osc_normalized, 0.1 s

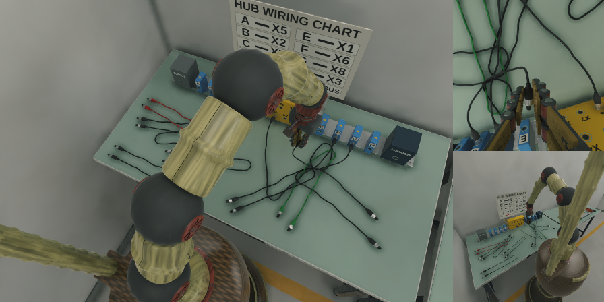R 609 -129 964, 0 -1 -100, 29 96 -1, 14. Base. Camera 76 -202 1923, 37 27 -89, 44 -89 -9

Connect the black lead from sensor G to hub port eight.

[0.103, 0.088, -0.060, 0.001, 0.008, 0.070, 0.89, 0.000, 0.000, 0.000]
